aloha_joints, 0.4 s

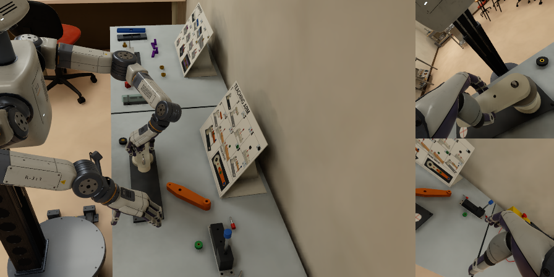R joints 20 125 -40 123 99 -25 20, 408 -467 267, 0 0 -100, 100 0 0, 96, tips 15 -12 123, 21 106 124, 4 106 125, -13 107 122, -28 104 102. L joints 77 2 -89 69 111 -101 -109, 442 -49 133, 1 4 -100, 100 1 1, 44, tips 15 -14 125, 24 -73 125, 7 -73 125, -10 -43 56, -22 -42 51. Torso joints 730. Base. Camera 431 -1119 1119, 18 73 -65, 98 -20 6
[1.346, 0.032, -1.548, 1.197, 1.937, -1.770, -1.905, 0.46, 0.015, -0.014, 0.125, 0.024, -0.073, 0.125, 0.007, -0.073, 0.125, -0.010, -0.043, 0.056, -0.022, -0.042, 0.051, 0.353, 2.188, -0.691, 2.155, 1.727, -0.436, 0.341, 1.00, 0.015, -0.012, 0.123, 0.021, 0.106, 0.124, 0.004, 0.106, 0.125, -0.013, 0.107, 0.122, -0.028, 0.104, 0.102, 0.730, 0.000, 0.000, 0.000]

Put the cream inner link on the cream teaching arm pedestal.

[1.339, 0.033, -1.552, 1.198, 1.928, -1.765, -1.909, 0.31, 0.016, -0.028, 0.122, 0.023, -0.067, 0.124, 0.006, -0.067, 0.123, -0.010, -0.042, 0.056, -0.021, -0.042, 0.051, 0.353, 2.189, -0.691, 2.155, 1.727, -0.435, 0.341, 1.00, 0.015, -0.012, 0.123, 0.021, 0.106, 0.124, 0.004, 0.106, 0.125, -0.013, 0.107, 0.122, -0.028, 0.104, 0.102, 0.730, 0.000, 0.000, 0.000]
